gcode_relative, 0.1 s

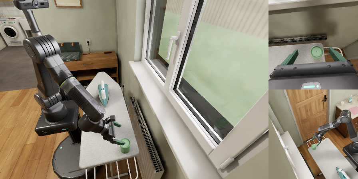R 395 437 1041, -1 69 -73, 100 1 0, 110. Camera 812 383 1704, -76 22 -62, 25 97 4

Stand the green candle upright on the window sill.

G91 G1 X4.3 Y-5.8 Z-10.1 A-1.0 B0.2 C0.2 S109.6
